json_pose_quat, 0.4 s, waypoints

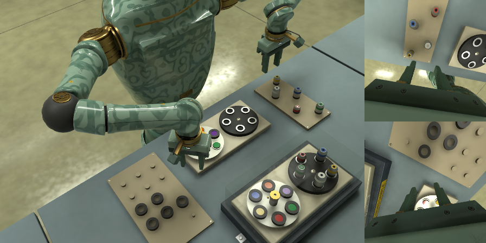R 451 -191 946, 0 1 -100, -76 -64 -1, 44. L 317 261 985, -1 0 -100, 0 -100 0, 47. Camera 936 -494 1764, -58 34 -74, 58 81 -8
{"right": {"position": [0.451, -0.191, 0.946], "rotation": [0.005, -0.907, 0.422, 0.000], "gripper": 0.044}, "left": {"position": [0.317, 0.261, 0.985], "rotation": [0.000, 1.000, 0.000, -0.003], "gripper": 0.047}}

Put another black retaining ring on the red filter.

{"right": {"position": [0.481, -0.246, 0.936], "rotation": [0.003, -0.954, 0.301, -0.005]}}
